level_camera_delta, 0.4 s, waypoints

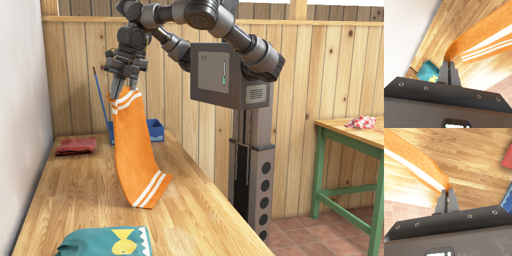R -249 189 1487, -17 98 -9, -65 -5 76, 5. L -270 187 1231, -29 95 -13, 73 31 61, 4. Base. Camera 590, 0 24 97, 100 0 0

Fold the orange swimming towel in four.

R486461510499500503498 L487461509498499506496 B500500500
